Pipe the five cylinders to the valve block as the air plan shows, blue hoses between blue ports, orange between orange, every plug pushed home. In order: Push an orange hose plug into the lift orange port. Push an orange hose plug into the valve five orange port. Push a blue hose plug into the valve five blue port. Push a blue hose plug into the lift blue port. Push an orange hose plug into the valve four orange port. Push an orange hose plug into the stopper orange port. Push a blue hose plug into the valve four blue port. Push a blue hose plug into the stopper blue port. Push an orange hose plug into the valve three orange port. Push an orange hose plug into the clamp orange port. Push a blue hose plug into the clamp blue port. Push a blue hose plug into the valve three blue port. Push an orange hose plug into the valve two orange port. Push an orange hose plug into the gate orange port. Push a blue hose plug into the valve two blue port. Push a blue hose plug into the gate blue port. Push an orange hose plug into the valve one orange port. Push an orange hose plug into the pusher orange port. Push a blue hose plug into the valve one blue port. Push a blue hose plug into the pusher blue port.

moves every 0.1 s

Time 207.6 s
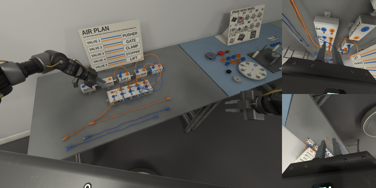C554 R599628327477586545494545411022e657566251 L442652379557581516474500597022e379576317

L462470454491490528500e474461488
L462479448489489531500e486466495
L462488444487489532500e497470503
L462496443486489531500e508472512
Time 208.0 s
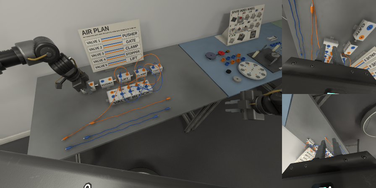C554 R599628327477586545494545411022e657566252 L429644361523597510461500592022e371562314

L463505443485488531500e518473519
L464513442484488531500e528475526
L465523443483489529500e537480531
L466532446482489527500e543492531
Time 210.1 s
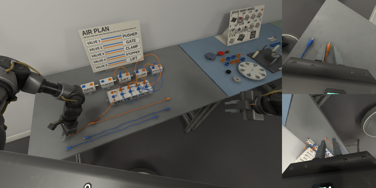C554 R599629327477586545494545411022e657566252 L392684308456582464436500577022e390576325

L499512499e506508502
L500509500
L500504500500500500500
hold
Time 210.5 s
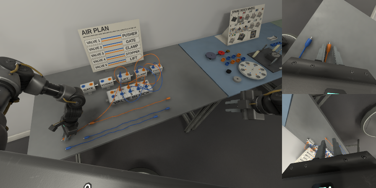C554 R599628327477586545494545411022e656566251 L391686308456582464437500577022e391578325

L500500500
L500500500500500500478
hold
hold
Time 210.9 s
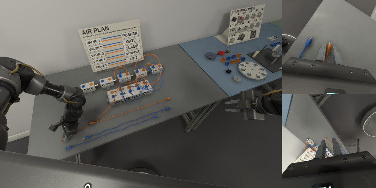C554 R599628327477586545494545411022e657566251 L391686308456582464437500577020e391578325

hold
hold
hold
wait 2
L500485503
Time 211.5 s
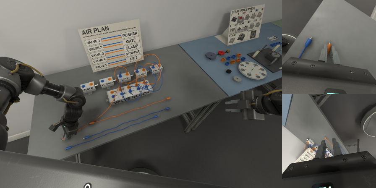C554 R599628327477586545494545411022e657566251 L391686308456582464437500577011e391578325

L502469509501500499500
L506458526507498491500
L510458542514497483500
L513464557520496476500
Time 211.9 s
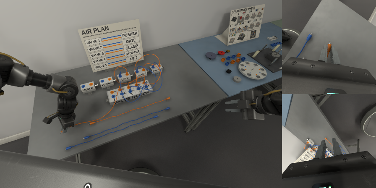C554 R599628327477586545494545411022e656566251 L393672317466589471435500576011e381565322

L515472565523495474500e451474462
L515479570524495474500e459487462
L516482574524495474500e470494469
L516484575525495475500
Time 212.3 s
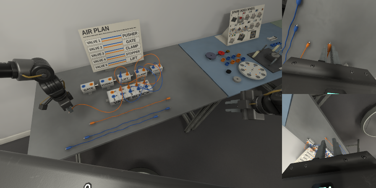C554 R599628327477586545494545411022e657566252 L399663340496600496431500572011e366557309

L516486575526495475500
L516486576527495475500
L515489576527495475500
L514493575528495475500e503526499
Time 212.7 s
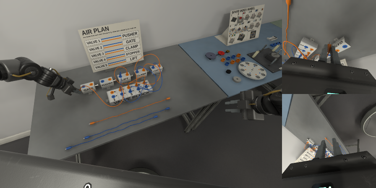C554 R599628327477586545494545411022e657566252 L406657374531589534426500567011e361562303

L513500572528495476500e511535505
L511512560525496480500e519545510
L508525544519497485500e526551512
L505530524512498491500
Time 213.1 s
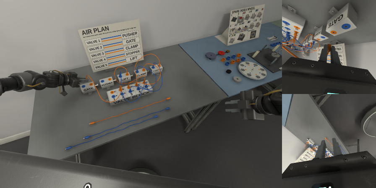C554 R599628327477586545494545411022e657566251 L410660398550562560423500563011e368577306

L502527510
L501517501
hold
hold
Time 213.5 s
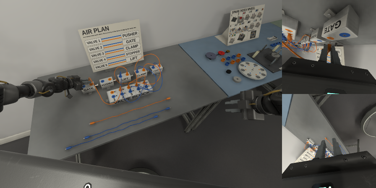C554 R599628327477586545494545411022e657566251 L411668400551557564422500563011e373585308

hold
L500501500
hold
hold
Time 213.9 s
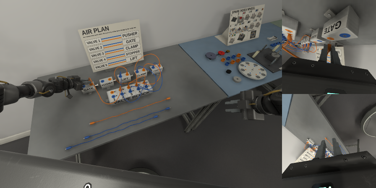C554 R599628327477586545494545411022e657566251 L411668400551558564422500563011e373585308

L500501500
L500503500
L500505500
L500506500
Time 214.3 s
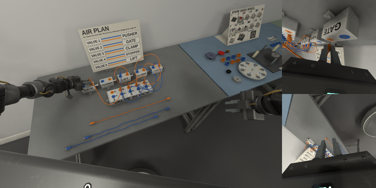C554 R599628327477586545494545411022e657566251 L410669400551558564422500563011e374586308

L501506500
L501507500
L500507499
L500507500
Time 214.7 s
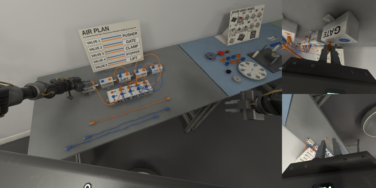C554 R599628327477586545494545411022e656566252 L411671401551557564422500563011e375588308

L500509500
L500510500
L500511500
L500513500
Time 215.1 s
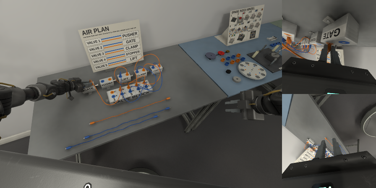C554 R599628327477586545494545411022e656566252 L410672401551556565422499563011e376590309

L500513500
L500514500
L499502502500500500500
L500502501498500501500
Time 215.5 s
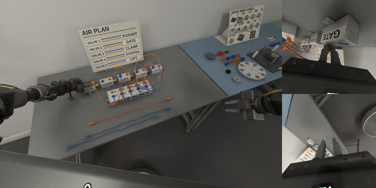C554 R599628327477586545494545411022e656566253 L410673402552555565422499563011e376591309

hold
hold
hold
hold
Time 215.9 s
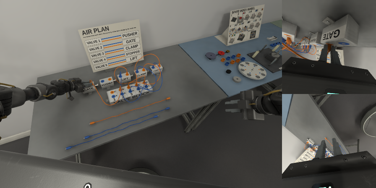C554 R599628327477586545494545411022e656566252 L411673401552556564422500563011e376590308

L500501501500500500500
hold
hold
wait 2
L500501501500500500514
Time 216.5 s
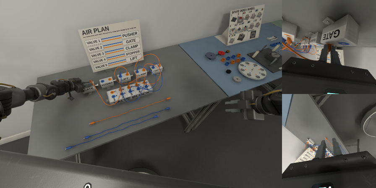C554 R599628327477586545494545411022e656566252 L411673401552556564422500563011e376590308

L500501501500500500511
hold
hold
L497497497499499501500
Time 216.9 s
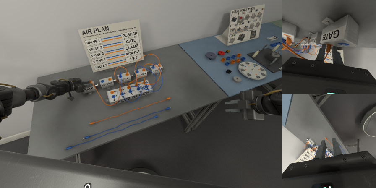C554 R599628327477586545494545411022e657566251 L411673401552556564422500563022e376590308

L492491489498499501500
L485480479
L481467469
L487457463503505504500
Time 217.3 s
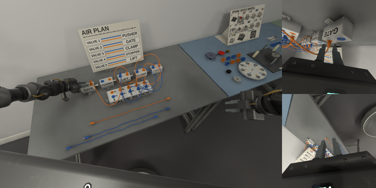C554 R599628327477586545494545411022e656566251 L406666393550558564421500562022e366582301

L504453462509515512500
L522457464515524520500
L535466468518529524500
L543475471519531526500
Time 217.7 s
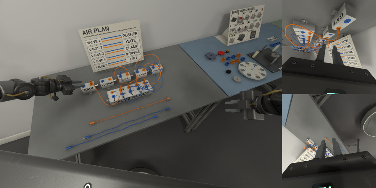C554 R599628327477586545494545411022e657566252 L412649380553559560443472578022e355568292

L547481473520533526500e498483502
L549486474521533525500
L549490475521533524500
L550494475521533523500
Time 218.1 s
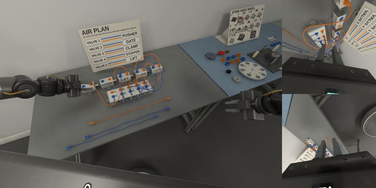C554 R599628327477586545494545411022e657566252 L430644369557563553495438579022e356564294

L552496476522534522500
L552501476522534521500
L552504477523534521500e521503528
L552506478523534520500e524504530
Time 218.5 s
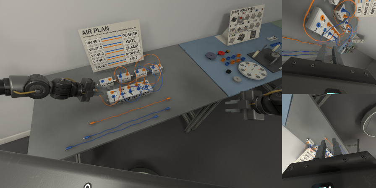C554 R599628327477586545494545411022e657566252 L451643360560566545546425547022e361564302

L552508478523534519500e528505532
L551512479523534518500
L550515480524534517500
L550517480525535516500
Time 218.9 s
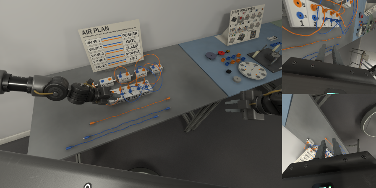C554 R599628327477586545494545411022e657566252 L468647352562568539573432501022e373568315

L549520480525534516500
L548523481525534515500e546516528
L547526482525534514500
L547529485525534513500
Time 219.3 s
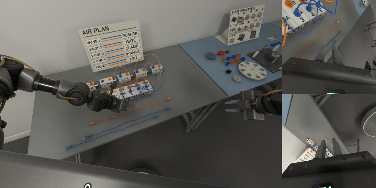C554 R599628327477586545494545411022e657566251 L491657344565570531570462440022e391575326

L546533485525534513500
L543535488523530511500
L539536491518523508500e541531503
L532533495512515505500e533531498
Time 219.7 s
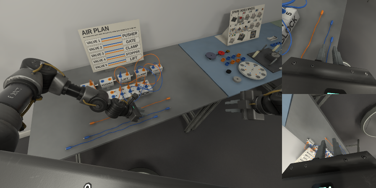C554 R599628327477586545494545411022e656566251 L508670339566571526542495409022e410585330

L523525499
L514516501
L507508501500500500500
hold
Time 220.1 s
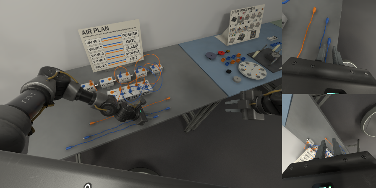C554 R599628327477586545494545411022e656566251 L515678339566571525536500407022e417592329

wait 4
L499500500
hold
L499500500
hold
hold
L508501503
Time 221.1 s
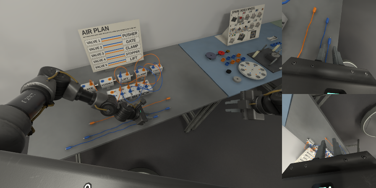C554 R599628327477586545494545411022e657566251 L515678339566571525536500407022e417592329

L516503506
L521507507
L520511507
L514514505
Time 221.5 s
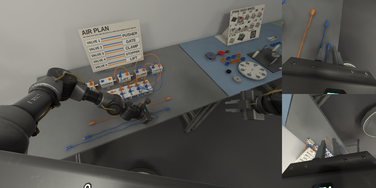C554 R599628327477586545494545411022e656566251 L522680342566571525536500407022e424594330

L507514502
L501512500
L499509500
hold
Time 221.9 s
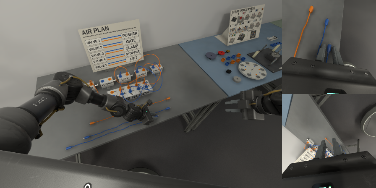C554 R599628327477586545494545411022e657566252 L524685343566571525536500407022e427597328

L501501500
hold
L500500499500500500478
hold
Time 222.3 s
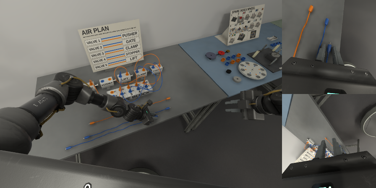C554 R599628327477586545494545411022e656566251 L524686343566571525536500407022e427598328

hold
hold
hold
hold
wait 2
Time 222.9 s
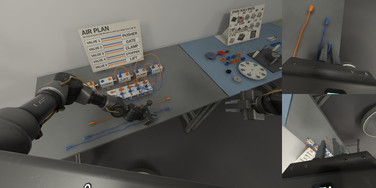C554 R599628327477586545494545411022e656566251 L524686343566571525536500407011e427598328

L498485501
L496469503499498499500
L490453508491490497500
L484449511482480494500e472469509
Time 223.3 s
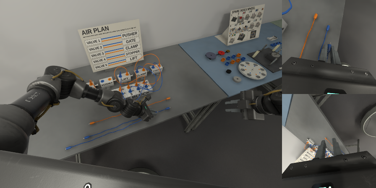C554 R599628327477586545494545411022e656566251 L521673344566571526544492410011e422592330

L479450515476472491500e468472505
L476456516473468489500e467477501
L474464517471467488500
L473467519470466488500
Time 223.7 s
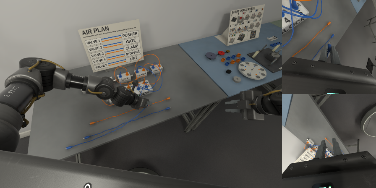C554 R599628327477586545494545411022e657566251 L512656351565571528572456446011e409582331

L472472520470465488500
L472475520471465487500
L471479520471465487500
L471482520471465487500e475492491
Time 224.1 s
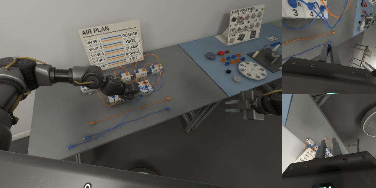C554 R599628327477586545494545411022e657566251 L500647359563571530573432506011e398578328

L471486520471465486500e477492491
L470489520471465486500
L470493520471464486500
L471496520471465486500
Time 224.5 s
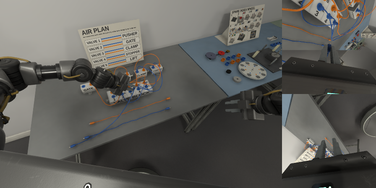C554 R599628327477586545494545411022e657566251 L488643366562572532543435563011e389576324

L471502520471464485500
L471506520472465484500
L472513519472465484500
L473518518473465484500e492512490
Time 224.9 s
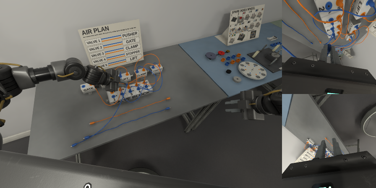C554 R599628327477586545494545411022e657566251 L477646374562571534492462592011e383579319

L474528517473465484500
L476535516475467485500
L481543513480475488500
L486546509487484493500
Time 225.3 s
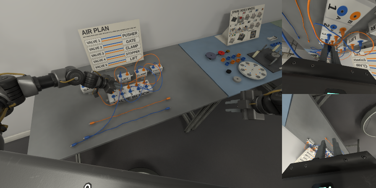C554 R599628327477586545494545411022e657566252 L469660380561571536452497588011e383587315

L492540505495492497500
L496529502499497499500
L498515501500499500500
hold
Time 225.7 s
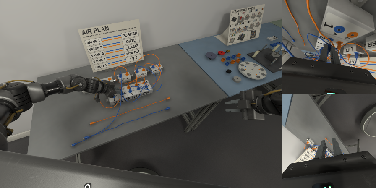C554 R599628327477586545494545411022e657566252 L467670381561571537448500585011e386594314

L501501500
hold
hold
hold
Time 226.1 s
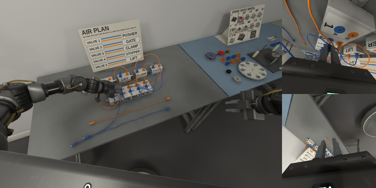C554 R599628327477586545494545411022e657566251 L467671381560571537448500585011e386594314

hold
L495500499
L492500498
L493503498
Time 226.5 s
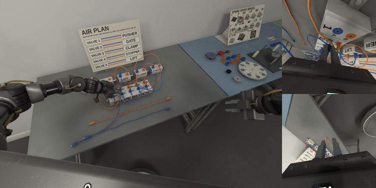C554 R599628327477586545494545411022e656566251 L465671380560571537448500585011e385594313

L497506499
L501506500
L503503501
L505500501
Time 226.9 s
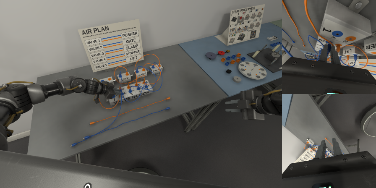C554 R599628327477586545494545411022e657566251 L466672380560571537448500585011e386595313

L505499502
L504499501
L502500501
hold
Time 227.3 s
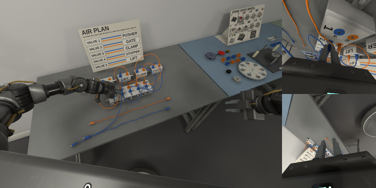C554 R599628327477586545494545411022e657566252 L467672381560571537448500585011e387595314

hold
hold
hold
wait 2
L500503500
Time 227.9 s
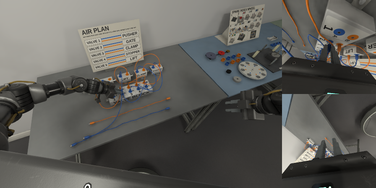C554 R599628327477586545494545411022e657566251 L467672381560571537448500585011e387595314

L500505500
L500507499
L499507500
L499509500
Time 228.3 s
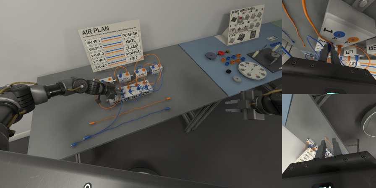C554 R599628327477586545494545411022e656566252 L467674381561570537448500585011e387596314

L499510500e504501502
L499511500
L499513500
L499514500
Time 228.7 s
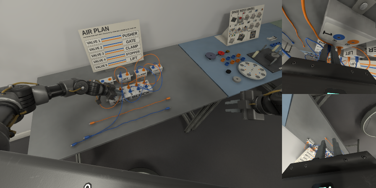C554 R599628327477586545494545411022e656566252 L467675381561570537448500585011e388597314

L499514500
L500501501499500501500
hold
hold
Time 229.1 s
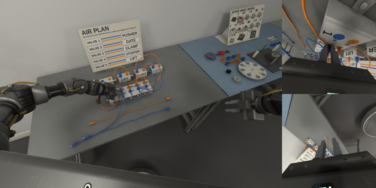C554 R599628327477586545494545411022e656566251 L467675381561570537448501586011e388596314

hold
hold
hold
L500500500
